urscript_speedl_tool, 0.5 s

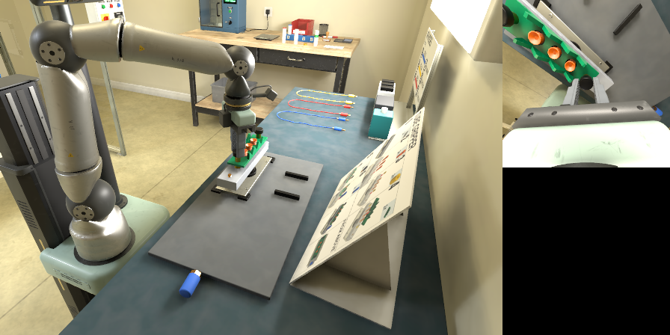R -26 403 718, 0 100 0, 42 0 -91, 26. Camera 529, 1 54 84, 100 -2 0

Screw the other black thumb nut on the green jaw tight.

speedl(in_tool([0.000, 0.000, 0.000, 0.00, 0.00, -0.20]), a=5)
rq_move(161)
